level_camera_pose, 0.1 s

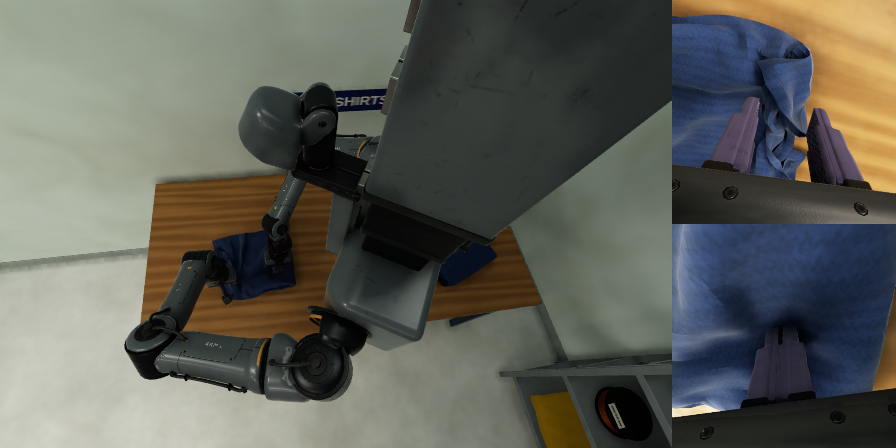R -146 1249 404, -15 98 -14, 95 18 24, 2. L -306 1156 321, -3 99 10, -97 0 -25, 43. Base. Camera 1271, 7 89 44, 100 -8 0
R463812351485598486595518524002 L424789330497599510403500475043 B500500500

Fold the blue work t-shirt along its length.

R464813351486598486595518524006 L423790328497600510403500475043
